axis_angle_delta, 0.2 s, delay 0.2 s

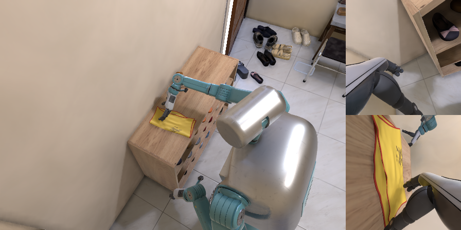R 690 -165 651, 51 33 -79, -47 88 6, 96, tips 15 -11 123, 22 105 124, 4 105 125. L 342 191 543, -19 -7 -98, -92 -33 20, 96, tips 15 12 123, 21 -106 124, 4 -106 125. Camera 169 425 1853, 32 -42 -85, -86 -51 -7

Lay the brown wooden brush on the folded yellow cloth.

right position: 0.9 -4.4 3.1; rotation: 0.07 -0.05 -1.00 16.0; gripper: 7.3; thumb: 0.0 1.6 0.1; index: -0.1 -1.7 0.1; middle: 0.0 -1.4 0.0
left position: 0.0 0.0 0.0; rotation: 0.66 0.07 -0.75 0.2
